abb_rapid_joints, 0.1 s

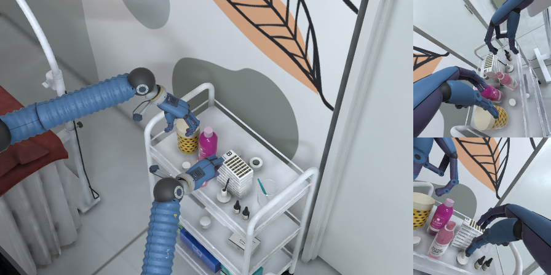R joints 26 12 -31 99 -12 -59 53, 827 -49 895, 47 18 -86, 88 -19 44, 57, tips 15 6 144, 24 77 142, 6 77 142, -9 32 70. L joints 51 25 -43 79 61 -69 -24, 868 121 929, 6 0 -100, -57 82 -3, 54, tips 15 -7 144, 24 -76 142, 6 -76 142, -9 -31 71. Torso joints 480. Camera -32 -867 2623, 44 42 -79, 70 -72 1
T_ROB_R: MoveAbsJ [25.6,11.9,-31.5,99.2,-11.6,-59.3,52.6], vmax, fine, tool0;
T_ROB_R: g_MoveTo 56.6;
T_ROB_R: Set_thumb [14.7,5.6,143.8];
T_ROB_R: Set_index [23.6,77.1,142.3];
T_ROB_R: Set_middle [6.5,77.3,142.2];
T_ROB_R: Set_ring [-8.7,31.5,70.4];
T_ROB_L: MoveAbsJ [50.9,25.0,-43.0,79.4,61.1,-68.6,-23.6], vmax, fine, tool0;
T_ROB_L: g_MoveTo 54.0;
T_ROB_L: Set_thumb [15.1,-6.8,143.8];
T_ROB_L: Set_index [23.7,-75.9,142.1];
T_ROB_L: Set_middle [6.5,-75.7,142.2];
T_ROB_L: Set_ring [-8.6,-31.1,70.6];
Set_torso [479.6];

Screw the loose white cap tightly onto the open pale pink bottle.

T_ROB_R: MoveAbsJ [24.0,10.7,-32.4,98.8,-19.5,-59.0,64.3], vmax, fine, tool0;
T_ROB_R: g_MoveTo 59.5;
T_ROB_R: Set_thumb [14.7,3.7,143.7];
T_ROB_R: Set_index [23.6,77.6,142.3];
T_ROB_R: Set_middle [6.4,77.8,142.2];
T_ROB_R: Set_ring [-8.7,31.4,69.8];
T_ROB_L: g_MoveTo 53.7;
T_ROB_L: Set_thumb [15.2,-6.8,143.7];
T_ROB_L: Set_index [23.6,-75.4,142.0];
T_ROB_L: Set_middle [6.4,-75.9,142.2];
T_ROB_L: Set_ring [-8.7,-31.1,70.7];
